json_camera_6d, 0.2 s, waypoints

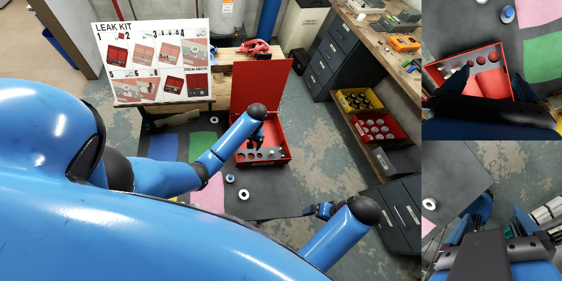R 417 301 668, 0 50 87, 90 38 -22, 94. L 174 15 830, 2 52 86, -92 -32 22, 94. Base. Head 26 60. Camera 910, 0 -50 -87
{"right": {"position": [0.417, 0.301, 0.668], "rotation": [0.437, -0.782, 0.445, 0.900, 0.378, -0.218], "gripper": 0.094}, "left": {"position": [0.174, 0.015, 0.830], "rotation": [-0.390, 0.793, -0.467, -0.920, -0.324, 0.219], "gripper": 0.094}, "base": [0.000, 0.000, 0.000], "head": [0.451, 1.050]}

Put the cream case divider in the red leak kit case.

{"right": {"position": [0.417, 0.301, 0.667], "rotation": [0.437, -0.782, 0.445, 0.900, 0.378, -0.219], "gripper": 0.094}, "left": {"position": [0.155, 0.012, 0.827], "rotation": [-0.277, 0.810, -0.517, -0.958, -0.193, 0.210], "gripper": 0.088}, "base": [0.000, 0.000, 0.000], "head": [0.449, 1.050]}
